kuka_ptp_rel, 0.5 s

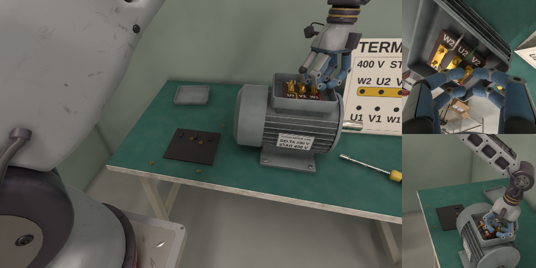R joints 34 48 76 -5 67 19, 769 -367 227, -20 4 -98, 62 -77 -16, 13, tips 18 -14 131, 18 14 130, -18 14 130, -18 -14 130. Torso joints 455. Base. Camera 225 -214 535, 70 23 -68, 25 -96 -7

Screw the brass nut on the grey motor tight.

PTP_REL {A1 -1.68, A2 -1.04, A3 1.51, A4 -5.13, A5 -3.37, A6 -24.24}
GRIP(13.2)
